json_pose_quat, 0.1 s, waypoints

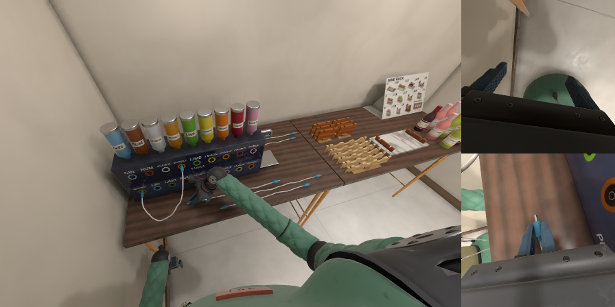R 600 39 827, 2 64 -77, 100 -4 0, 12. L 440 243 429, 0 0 -100, 0 -100 0, 110. Base. Camera 135 -22 1617, 66 -19 -72, -28 -96 0
{"right": {"position": [0.600, 0.039, 0.827], "rotation": [0.236, -0.677, -0.653, -0.246], "gripper": 0.012}, "left": {"position": [0.440, 0.243, 0.429], "rotation": [0.000, -1.000, 0.000, 0.001], "gripper": 0.110}, "base": [0.000, 0.000, 0.000]}

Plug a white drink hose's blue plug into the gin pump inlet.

{"right": {"position": [0.599, 0.029, 0.844], "rotation": [0.241, -0.668, -0.661, -0.243], "gripper": 0.000}, "left": {"position": [0.440, 0.243, 0.428]}}
